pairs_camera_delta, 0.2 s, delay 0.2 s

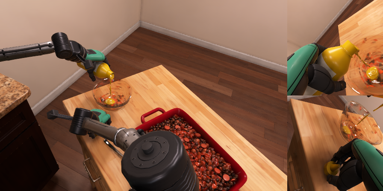R -186 133 769, -10 70 71, 20 -69 70, 24, tips 13 22 124, 20 63 126, 3 58 125, -12 54 122, -28 55 109. L -181 -88 823, -4 61 79, -67 57 -47, 35, tips 16 -16 126, 25 -76 127, 5 -56 116, -13 -55 116, -37 -78 112. Camera 675, 9 -69 -71

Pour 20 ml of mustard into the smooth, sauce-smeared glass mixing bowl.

R: position x=+0 y=+0 z=+0 grip=-15 thumb thumb_x=+2 thumb_y=+28 thumb_z=-9 index index_x=+0 index_y=-21 index_z=-8 middle middle_x=+1 middle_y=-9 middle_z=-4 ring ring_x=+0 ring_y=+0 ring_z=+0 little little_x=+0 little_y=+0 little_z=+0 | L: position x=+0 y=-1 z=-1 rotation rx=+0.1 ry=-0.1 rz=+0.1 grip=-15 thumb thumb_x=-5 thumb_y=-23 thumb_z=-3 index index_x=+0 index_y=+6 index_z=+0 middle middle_x=+0 middle_y=+9 middle_z=-7 ring ring_x=+2 ring_y=+10 ring_z=-7 little little_x=+3 little_y=+6 little_z=+1
